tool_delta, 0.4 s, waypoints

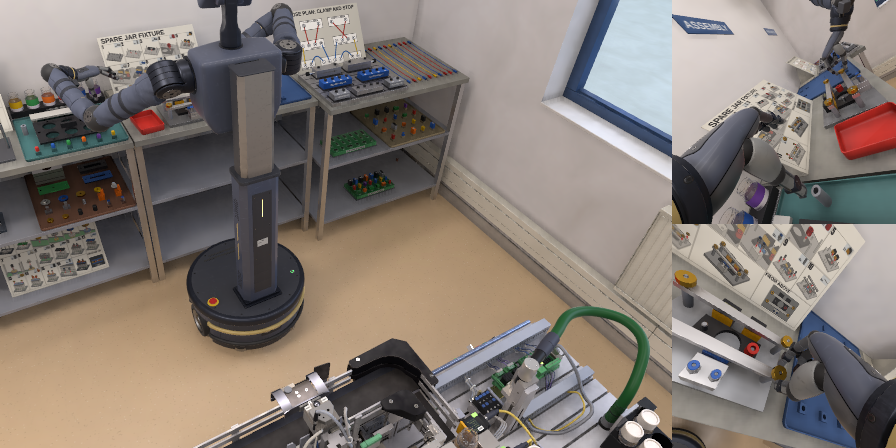R -440 1158 2151, 0 100 0, -45 0 89, 9, tips 11 30 125, 19 64 126, 6 45 69, -10 42 62, -22 41 56. L -853 1104 2039, 33 86 38, -56 50 -66, 96, tips 15 12 123, 21 -106 124, 4 -106 125, -13 -107 122, -28 -104 102. Base. Camera 1247, 5 65 76, 100 -8 0

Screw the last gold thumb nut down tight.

R500500499500500500505t506495500i495505500m500500499r500500500l500500500 L500500500 B500500500
